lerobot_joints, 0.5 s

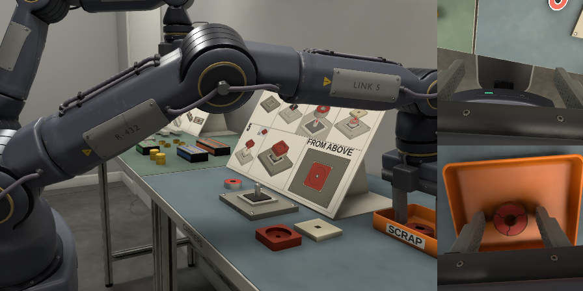R joints 25 52 8 36 -23 74 -14, 634 -493 22, 17 -2 -98, -12 -99 0, 62. L joints -41 32 -4 68 -14 92 38, 446 -5 214, 0 0 -100, 0 -100 0, 110. Torso joints 431. Camera 36 -797 275, 54 82 -20, 84 -55 1
{"right_j1.pos": 25.5, "right_j2.pos": 52.5, "right_j3.pos": 7.9, "right_j4.pos": 36.5, "right_j5.pos": -22.7, "right_j6.pos": 74.4, "right_j7.pos": -13.9, "right_grip.pos": 57, "left_j1.pos": -40.8, "left_j2.pos": 32.5, "left_j3.pos": -4.4, "left_j4.pos": 68.3, "left_j5.pos": -13.6, "left_j6.pos": 91.6, "left_j7.pos": 38.0, "left_grip.pos": 100, "t1.pos": 430.5}

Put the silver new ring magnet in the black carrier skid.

{"right_j1.pos": 24.8, "right_j2.pos": 51.8, "right_j3.pos": 7.8, "right_j4.pos": 34.8, "right_j5.pos": -22.5, "right_j6.pos": 76.8, "right_j7.pos": -14.1, "right_grip.pos": 57, "left_j1.pos": -40.5, "left_j2.pos": 31.6, "left_j3.pos": -4.4, "left_j4.pos": 69.4, "left_j5.pos": -13.7, "left_j6.pos": 91.3, "left_j7.pos": 37.7, "left_grip.pos": 100, "t1.pos": 430.5}
